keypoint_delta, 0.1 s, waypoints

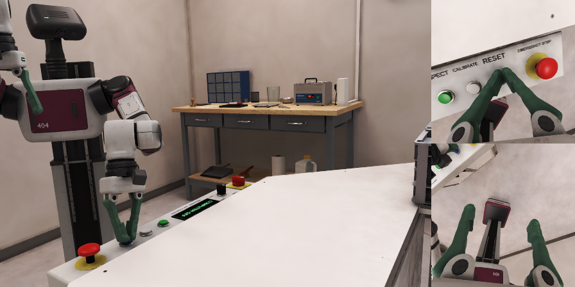R -445 48 748, 0 100 0, -99 0 -15, 100. L -201 313 673, 5 95 -31, -60 -22 -77, 0. Camera 1166, -1 19 98, 100 5 0

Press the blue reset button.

R501501499 L499504499496499499501501506
